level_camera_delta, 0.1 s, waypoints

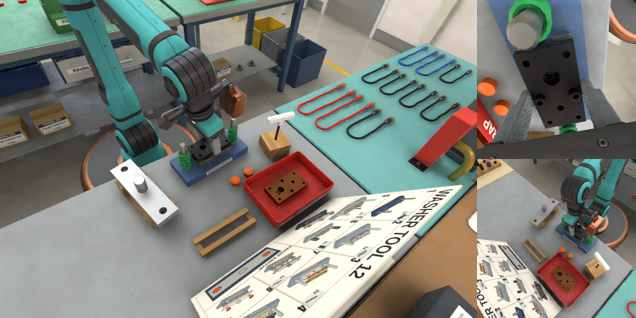R -49 505 464, 13 98 11, -64 0 77, 56. Camera 575, 5 77 63, 100 -6 0

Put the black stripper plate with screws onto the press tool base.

R500501500500500500490
